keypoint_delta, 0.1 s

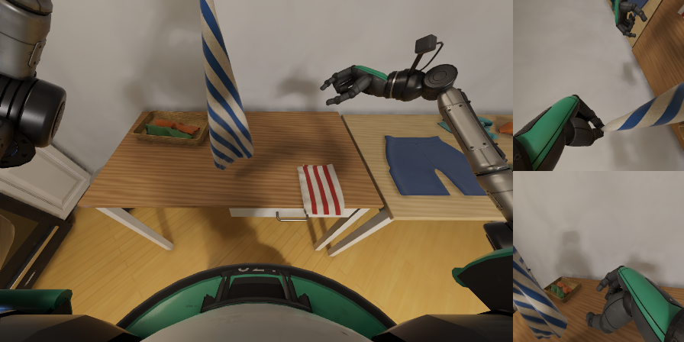R 205 254 473, -83 56 3, -9 -18 98, 28, tips 15 17 124, 15 76 126, 6 44 75, -10 40 66, -22 39 60. L -95 13 469, -41 57 71, -87 0 -50, 0, tips 11 -44 124, 18 -51 126, 6 -45 63, -10 -43 56, -22 -42 51. Base. Head 0 52. Camera 1438, 0 79 61, 100 0 0

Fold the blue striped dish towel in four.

R498502506501501495500500504t500500500i500500500m500500500r500500500l501500500 L498502507499502500499502500t506482493i502518492m500500500r500500500l500500500 B497499499 E500500
